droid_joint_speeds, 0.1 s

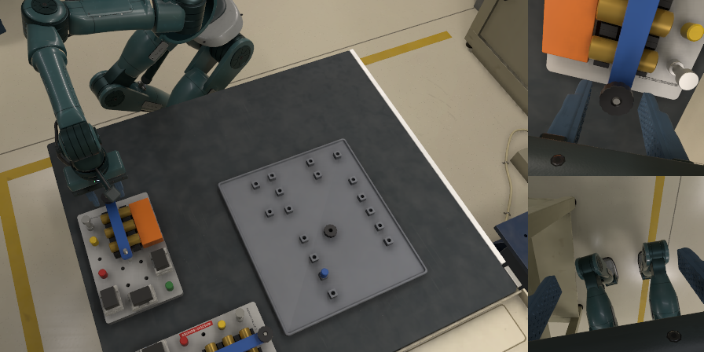R joints 104 15 -70 88 -76 114 -101, 416 -29 228, 0 0 -100, 0 -100 0, 110. L joints 106 -14 100 93 74 83 -1, 430 459 76, -1 1 -100, 97 -25 -1, 45. Torso joints 165. Base. Camera 516 1039 1034, -35 -37 -86, -77 63 4

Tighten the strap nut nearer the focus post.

[0.00, 0.00, 0.00, 0.00, 0.00, 0.00, 0.00, 0.00, 0.00, 0.00, 0.00, 0.00, 0.00, 0.00, 0.00, 0.59, 0.000, 0.000, 0.000, 0.00]
